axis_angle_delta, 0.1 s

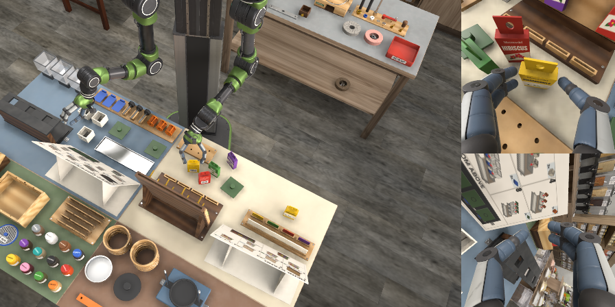R 444 -528 1056, 66 -55 -50, 38 -33 86, 32, tips 0 -25 145, 12 23 146, -12 24 147. L 488 37 875, 72 10 -69, 14 -99 0, 65, tips 0 42 146, 12 -41 147, -12 -40 147. Base. Camera 1404 145 2602, -49 4 -87, -6 99 8

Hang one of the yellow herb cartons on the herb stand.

right position: 0.0 0.0 0.0; gripper: 3.2; thumb: 0.0 0.0 0.0; index: 0.0 0.0 0.0; middle: 0.0 0.0 0.0
left position: 0.4 0.1 -0.4; gripper: 6.5; thumb: 0.0 0.0 0.0; index: 0.0 0.0 0.0; middle: 0.0 0.0 0.0
base: 0.0 0.0 0.0
